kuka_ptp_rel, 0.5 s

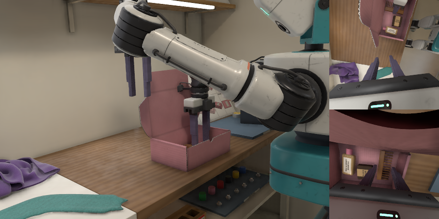R joints 91 22 -87 91 92 -93 71, 467 -66 38, -1 0 -100, -3 -100 0, 55. L joints 123 33 -97 77 114 -107 -26, 491 204 256, 0 0 -100, -95 -32 0, 39. Torso joints 307. Base. Camera -168 806 380, 67 -72 -20, -74 -67 -4

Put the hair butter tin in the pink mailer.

R: PTP_REL {A1 6.12, A2 2.61, A3 4.55, A4 -0.16, A5 5.83, A6 -7.18, A7 -1.65}
R: GRIP(59.4)
L: PTP_REL {A1 0.00, A2 -0.06, A3 0.00, A4 -0.01, A5 0.00, A6 0.00, A7 0.05}
